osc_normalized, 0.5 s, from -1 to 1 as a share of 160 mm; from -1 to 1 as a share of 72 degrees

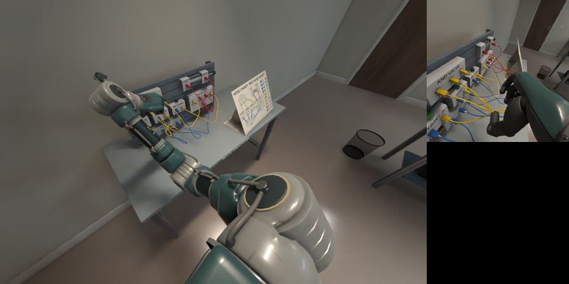R 617 -295 1088, 41 -19 -89, -14 -98 14, 25, tips 16 19 106, 16 75 108, 6 44 74, -10 40 66, -21 39 59. Base. Head -51 48. Camera 104 -65 1450, 42 -52 -74, -78 -63 0

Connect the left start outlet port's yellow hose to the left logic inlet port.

[-0.137, -0.037, 0.011, 0.102, -0.047, 0.004, 0.48, 0.000, 0.000, 0.000, 0.000, 0.000, 0.000, 0.000, 0.000, 0.000, 0.000, 0.000, 0.000, 0.000, 0.000, 0.000, 0.000, 0.000, 0.000, 0.000, 0.000]
